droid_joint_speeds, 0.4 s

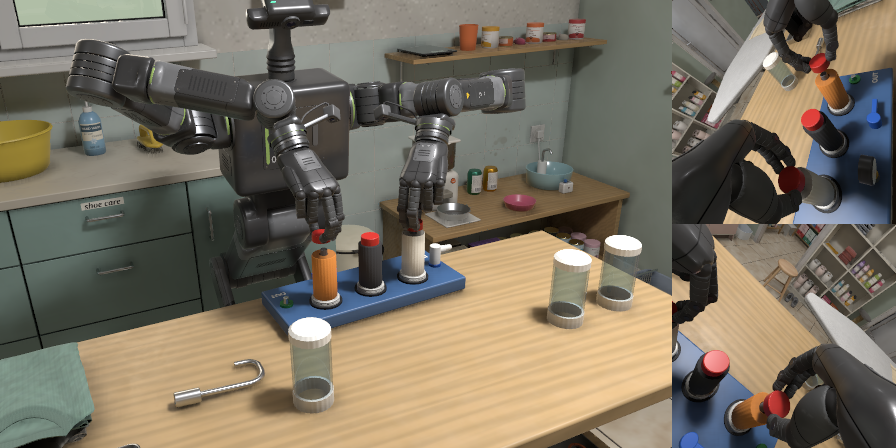R joints 134 36 -119 109 -96 58 -115, 518 -115 166, 0 0 -100, 98 18 0, 24, tips 14 25 124, 24 64 126, 6 65 125, -10 43 56, -22 42 51. L joints 107 38 -88 102 88 -62 22, 513 65 149, 0 0 -100, -70 71 0, 25, tips 15 -25 124, 24 -64 126, 6 -65 125, -10 -41 58, -21 -39 53. Torso joints 237. Camera 1400 -473 576, -85 37 -39, 41 91 -3

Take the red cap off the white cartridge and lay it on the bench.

[0.00, 0.00, 0.00, 0.00, 0.00, 0.00, 0.00, 0.90, 0.000, 0.000, 0.000, -0.003, -0.003, 0.000, 0.000, 0.000, 0.000, 0.000, 0.000, 0.000, 0.000, 0.000, 0.000, 0.05, -0.01, 0.05, -0.04, 0.06, -0.07, -0.03, 0.89, 0.000, 0.000, 0.000, 0.000, 0.000, 0.000, 0.000, 0.000, 0.000, 0.000, 0.000, 0.000, -0.001, -0.003, -0.002, 0.000]
